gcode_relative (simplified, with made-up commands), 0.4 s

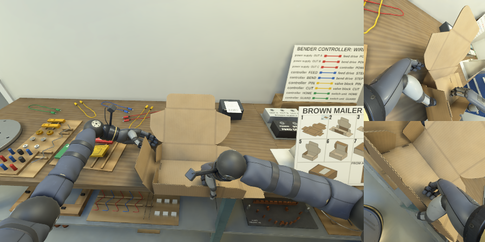R 458 -99 903, -19 -4 -98, 96 21 -20, 52, tips 15 12 124, 21 79 125, 4 79 125, -12 74 122, -28 76 109. L 630 127 959, -42 -86 -29, -85 27 45, 96, tips 15 9 123, 21 -106 124, 4 -106 125, -13 -107 122, -28 -104 102. Base. Camera 135 1 1456, 80 -1 -61, -1 -100 0

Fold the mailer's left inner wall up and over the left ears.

T1 G91 G1 X-0.1 Y-0.1 Z-0.3 A0.0 B0.0 C0.0 S50.6
T2 G91 G1 X-16.7 Y-30.2 Z3.9 A2.5 B4.9 C-3.7 S96.0
T2 M100 (thumb) 1.2 0.0 -0.8
